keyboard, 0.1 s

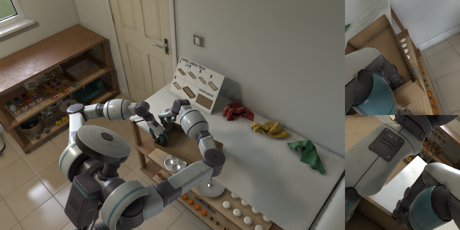R -124 1420 1321, 0 100 1, -87 0 49, 0, tips 20 54 152, 32 62 155, 6 61 152. L -182 1468 1233, 0 100 0, -83 0 55, 32, tips 21 -32 153, 30 -84 154, 6 -84 154. Base. Camera 2293, -4 71 71, 100 6 0

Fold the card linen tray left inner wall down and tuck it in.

R> r8
